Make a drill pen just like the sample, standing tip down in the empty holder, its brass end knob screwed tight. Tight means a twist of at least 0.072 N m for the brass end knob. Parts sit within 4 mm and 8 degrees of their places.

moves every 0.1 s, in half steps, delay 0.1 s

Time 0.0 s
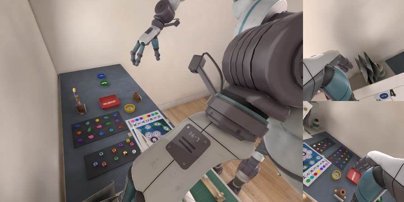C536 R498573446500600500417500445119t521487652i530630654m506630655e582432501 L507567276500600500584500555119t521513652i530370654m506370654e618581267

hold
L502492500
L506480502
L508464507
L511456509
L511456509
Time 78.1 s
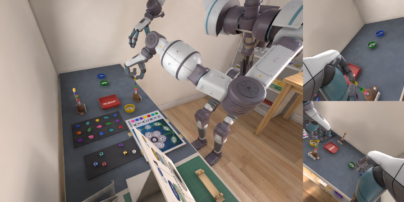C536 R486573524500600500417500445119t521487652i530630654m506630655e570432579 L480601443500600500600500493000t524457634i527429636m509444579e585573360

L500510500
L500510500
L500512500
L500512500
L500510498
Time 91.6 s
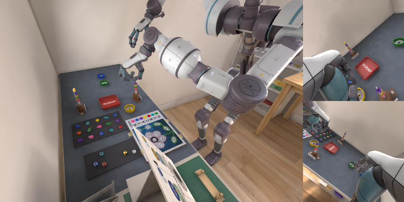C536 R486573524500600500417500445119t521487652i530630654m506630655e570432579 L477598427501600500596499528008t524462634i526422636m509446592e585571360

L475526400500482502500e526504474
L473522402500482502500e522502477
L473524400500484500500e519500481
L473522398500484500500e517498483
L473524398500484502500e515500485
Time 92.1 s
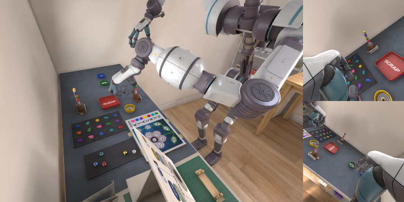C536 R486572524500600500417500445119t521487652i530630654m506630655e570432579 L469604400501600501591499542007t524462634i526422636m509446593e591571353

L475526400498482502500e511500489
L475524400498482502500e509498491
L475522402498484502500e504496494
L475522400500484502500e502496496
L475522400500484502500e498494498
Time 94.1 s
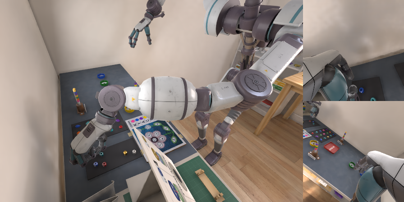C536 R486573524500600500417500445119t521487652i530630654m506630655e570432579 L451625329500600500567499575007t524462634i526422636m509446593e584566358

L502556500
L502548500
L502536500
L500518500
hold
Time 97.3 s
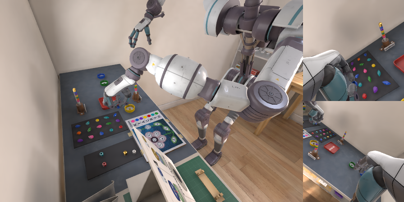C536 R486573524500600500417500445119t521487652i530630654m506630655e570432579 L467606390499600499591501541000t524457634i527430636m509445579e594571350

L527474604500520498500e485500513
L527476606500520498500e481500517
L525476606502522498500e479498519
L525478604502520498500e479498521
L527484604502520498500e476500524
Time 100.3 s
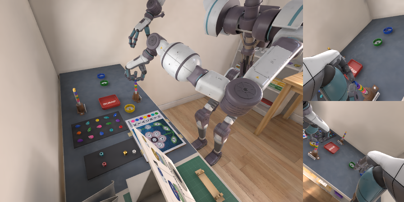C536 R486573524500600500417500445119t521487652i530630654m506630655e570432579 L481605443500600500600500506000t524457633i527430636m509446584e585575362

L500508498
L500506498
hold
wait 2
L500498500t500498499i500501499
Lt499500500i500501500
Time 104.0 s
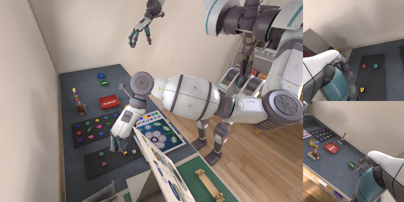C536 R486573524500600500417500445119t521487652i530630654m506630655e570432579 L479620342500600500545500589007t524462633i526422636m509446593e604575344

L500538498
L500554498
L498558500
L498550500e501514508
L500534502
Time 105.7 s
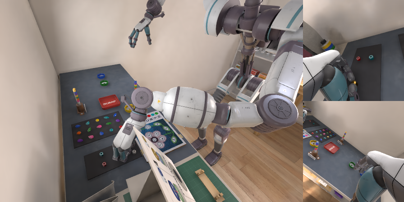C536 R486573524500600500417500445119t521487652i530630654m506630655e569432579 L479635342500600500545500589000t524457634i527428636m509446593e606581346

L500500500t501496499i501503499m500501496
L500484500i501504499m500500496
L498466504t501495498i501504498m500500496
L499442516t501494498i501505498m500500496
L500430532500504498500m500500496
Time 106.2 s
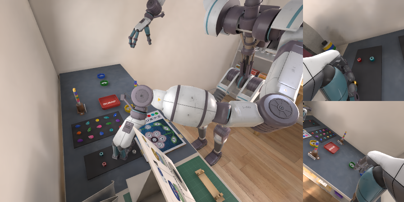C536 R486573524500600500417500445119t521487652i530630654m506630655e569432579 L478630342500600500545500589000t524457633i527429635m509446586e605579346

L500434556500508498500t501493497i501506497e488478495
L500448582500512500500t501492497i501507497m500499497e486484499
L501462596500514500500e485494507
L501468598502514498500t501492496m500499497e481498513
L501470600502516498500e479498517
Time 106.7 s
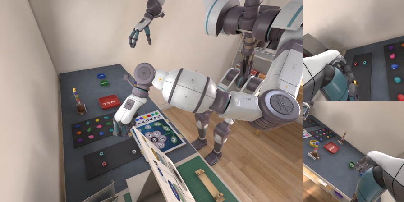C536 R486573524500600500417500445119t521487652i530630654m506630655e570432579 L479617359499600499552501585000t524457634i528429636m509445582e603576346

L501470600500516498500e477498518
L501468600500514500500e472496522
L501470600500514498500e470498524
L501470600500516498500e468496526
L503472600502516498500e468496528
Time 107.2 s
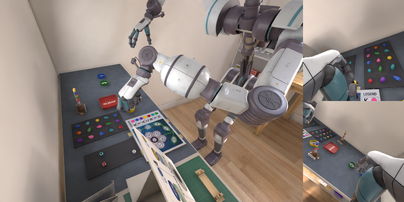C536 R486573524500600500417500445119t521487652i530630654m506630655e570432579 L479608385500600499563501577000t524457634i527429636m509445580e596576351

L503470598502514500500e468494530
L503472598500514500500e466494534
L503474602500516498500e461494537
L501476602502516498500e461494539
L501482602502516500500e461490539
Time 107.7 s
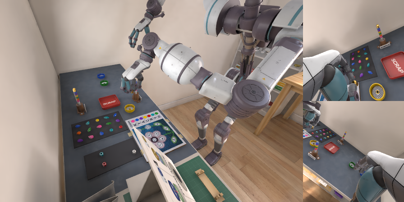C536 R486573524500600500417500445119t521487652i530630654m506630655e569432579 L480601412500600499574500567000t524457634i527429636m509445580e587574359

L503488602500514500500e460468529
L504496594500514500500e464470528
L503500580500512500500e472486532
L504504560502508498500e480502529
L501504540502506498500
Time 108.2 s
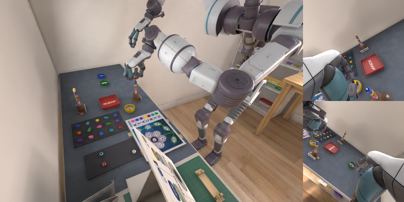C536 R486573524500600500417500445119t521487652i530630654m506630655e570432579 L481598438500600499582501557000t524457634i527429636m509445580e577569368

L501502518
L500500506
hold
L500500500
hold
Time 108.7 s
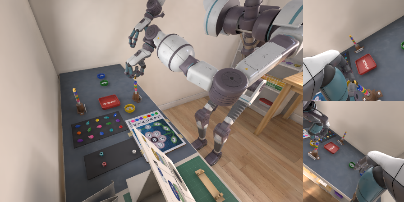C536 R486573524500600500417500445119t521487652i530630654m506630655e570432579 L481599443501600500583499555000t524457634i527429636m509445580e575570371

L500502500
L502504498
L502506498
hold
L500504500
L500504500
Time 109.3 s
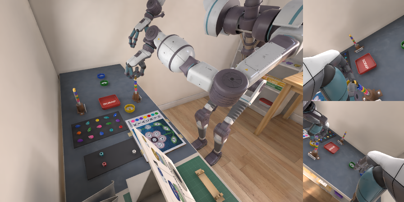C536 R486573524500600500417500445119t521487652i530630654m506630655e570432579 L481600443501600500583499555000t524457634i527429636m509445580e576571371

L500506500
L500506500
L500506500
L498506500
L498506500
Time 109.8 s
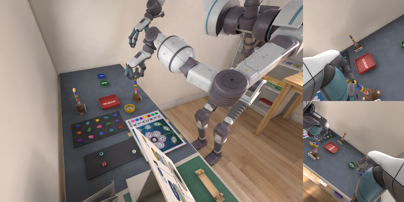C536 R486573524500600500417500445119t521487652i530630654m506630655e570432579 L481601443501600500583499555000t524457634i527429636m509445580e576571371

L500506500
L500504500
L500504500
hold
L500500500
hold
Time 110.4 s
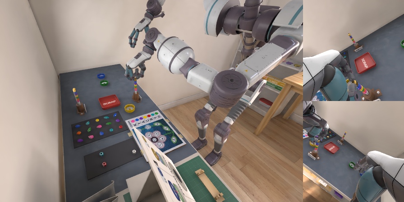C536 R486573524500600500417500445119t521487652i530630654m506630655e570432579 L481602443501600500583499555000t524457633i527429636m509445580e576572371

hold
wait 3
L500500500500502500500
L500500500500516502500
L498500500500532502500
L498500498500546500500
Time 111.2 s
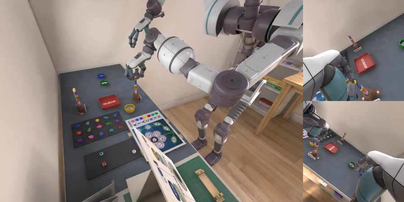C536 R486573524500600500417500445119t521487652i530630654m506630655e570432579 L481602443500600500588500548000t525457633i527429636m509445580e578572369

L498500498500558500500e529488456
L496500498502562500500
L496502500502564500500
L496502500502564500500
L496500500502564500500e520488467
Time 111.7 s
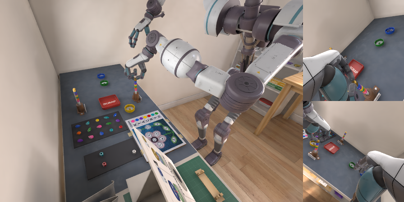C536 R486573524500600500417500445119t521487652i530630654m506630655e570432579 L480602443500600498600500497000t525457633i527429636m509445580e584569359

L496502502504564500500
L496502500504564500500
L498502502504564498500
L498502502502558498500
L496500502502538500500
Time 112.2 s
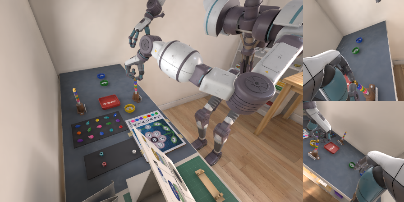C536 R486573524500600500417500445119t521487652i530630654m506630655e570432579 L480602444500600499582499442000t525457633i527429636m509445580e586566356

L498500502
hold
hold
hold
Lt501494498i501505498m500500501
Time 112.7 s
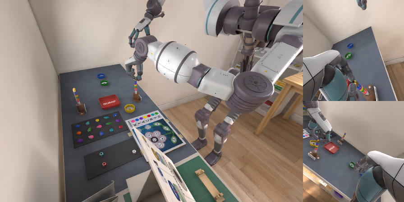C536 R486573524500600500417500445119t521487652i530630654m506630655e570432579 L479602444500600500575500433000t525457633i527429636m509445580e585566356

Lt500502499i501498499m500500502
Lt499505500i500495500m500500503
Lt500505500m500500503
Lm500500503
Lt501501500i499499500m500500503
hold
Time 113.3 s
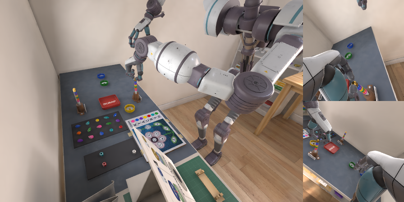C536 R486573524500600500417500445119t521487652i530630654m506630655e570432579 L479602444500600500575500434006t525461633i528424636m509445583e585566356

Lt501498500i499502500m500500502
Lt501494499i500506499
Lt501490498i501510498
Lt500491498i502510497m500500501
Lt499492498
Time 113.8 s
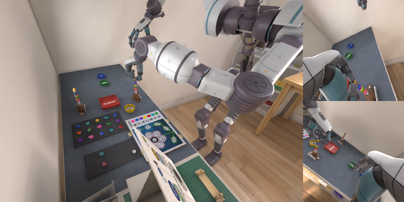C536 R486573524500600500417500445119t521487652i530630654m506630655e570432579 L479602444500600500575500434000t526457634i527429636m509445586e585566356

Lt498492497m500500501
Lt498492497i503507497
Lt497491497i503508497m500500501
Lt497490497i503509497
Lt497490497i502509497
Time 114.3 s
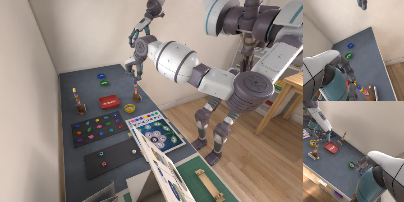C536 R486573524500600500417500445119t521487652i530630654m506630655e570432579 L479602444500600500575500434000t522456634i530429637m509445588e585566356

Lt498489496i502510496
Lt500489496
Lt497496499i502503499
Lt497498499i503501499
Lt496500499i503499499
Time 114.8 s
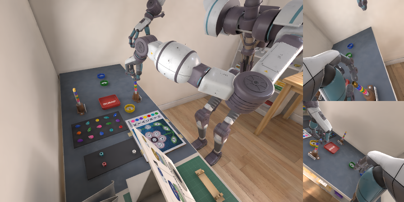C536 R486573524500600500417500445119t521487652i530630654m506630655e570432579 L479602444500600500575500434000t515453634i537432637m509445588e585566356

Lt498502499i502497499
Lt502506500i497494500
L500500500t508507500i492494500
Lt512506500i489495500
Lt510502500i492498500
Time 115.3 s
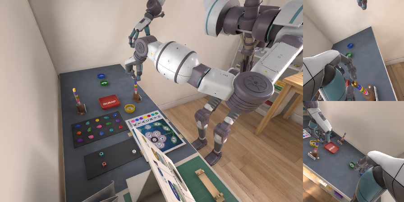C536 R486573524500600500417500445119t521487652i530630654m506630655e570432579 L479602444500600500575500434003t518459634i533426636m509445588e585566356

Lt506497499i496503499
Lt503492498i500508498
Lt501490498i501510498
Lt499492498i501508498
Lt498492497
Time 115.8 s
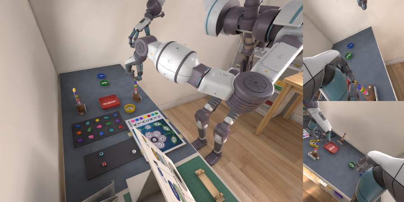C536 R486573524500600500417500445119t521487652i530630654m506630655e570432579 L479602444500600500575500434000t526457634i527429636m509445588e585566356

Lt498492497i502507497
Lt497491497i503508497
Li504508497
Lt497490496i503509496
Lt498489496i502510496
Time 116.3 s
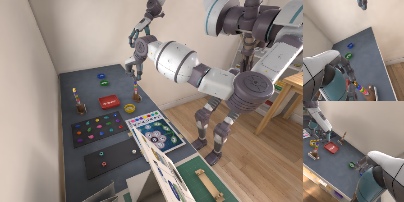C536 R486573524500600500417500445119t521487652i530630654m506630655e570432579 L479602444500600500575500434000t521456634i531429637m509445588e585566356

Li501510496
Lt500489496
Lt497497499i502502499
Lt496500499i503499499
Lt496501499
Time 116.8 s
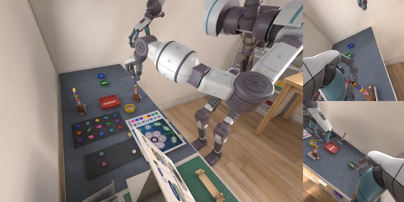C536 R486573524500600500417500445119t521487652i530630654m506630655e570432579 L479602444500600500575500434000t514453634i537432636m509445588e585566356

Lt500504500i500495500
Lt506506500i494494500
Lt512507500i490494500
Lt511505500i490496500
Lt507499500i494501500
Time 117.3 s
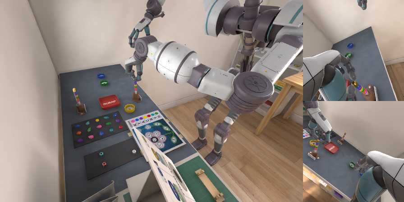C536 R486573524500600500417500445119t521487652i530630654m506630655e570432579 L479602444500600500575500434005t521460634i531425636m509445588e585566356

Lt503493499i498506499
Lt502490498i501510498
Lt499491497i501509497
L500502500
Lt498492497i502507497
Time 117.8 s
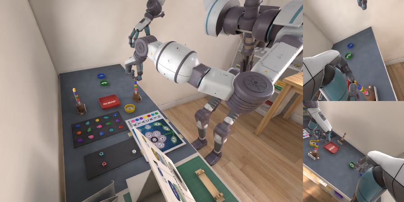C536 R486573524500600500417500445119t521487652i530630654m506630655e570432579 L479602444500600500575500434000t525457634i527429636m509445588e585566356

Lt498492497i503508497
Lt498491497i504508497
Lt497490497i503509497
Li503509497
Lt498489496i502510496
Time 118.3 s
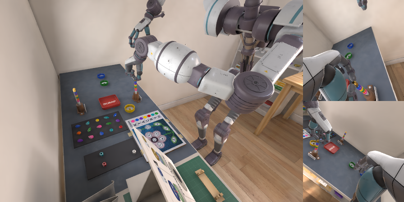C536 R486573524500600500417500445119t521487652i530630654m506630655e570432579 L479602444500600500575500434000t520456635i532430637m509445588e585566356

hold
Lt496496499i501503499
Lt496499499i502500499
Lt496501499i502498500
Lt499503500i502496500
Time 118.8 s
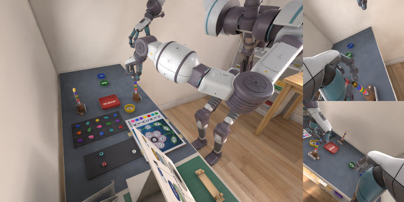C536 R486573524500600500417500445119t521487652i530630654m506630655e570432579 L479602444500600500575500434000t513453634i538433636m509445588e585566356

Lt504506500i497494500
Lt510507500i491494500
Lt512505500i489495500
Lt509501500i492499500
Lt505496499i497505499
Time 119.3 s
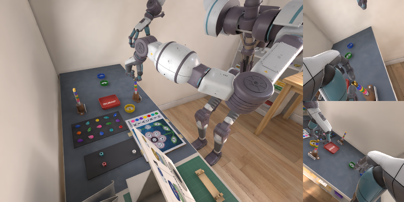C536 R486573524500600500417500445119t521487652i530630654m506630655e570432579 L479602444500600500575500434006t523461634i529424636m509445588e585566356

Lt502491498i500509498
Lt501490497i501510497
Lt499492498
Lt498492497i502507497
Lt498492497
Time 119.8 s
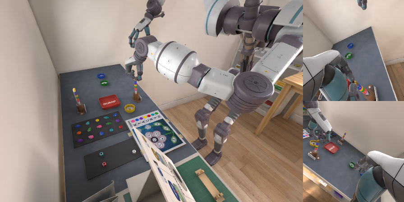C536 R486573524500600500417500445119t521487652i530630654m506630655e570432579 L479602444500600500575500434000t525457634i527429636m509445588e585566356

Lt497491497i503508497
Lt497491497i504509497
Lt497490497
Lt498489496i502510496
Lt499489496
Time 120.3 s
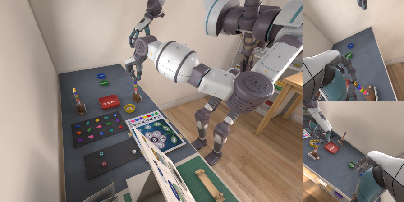C536 R486573524500600500417500445119t521487652i530630654m506630655e570432579 L479602444500600500575500434000t519456635i533430637m509445588e585566356

Li499510496
Lt497497499i503502499
Lt495500499i503499499
Lt497501499i503498499
Lt501505499i499495500
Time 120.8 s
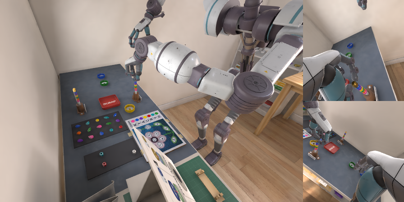C536 R486573524500600500417500445119t521487652i530630654m506630655e570432579 L479602444500600500575500434000t513453634i538432636m509445588e585566356

Lt508507500i494494500
Lt511506500i489494500
Lt510503500i490497500
Lt506498499i494502499
Lt503493498i499507498
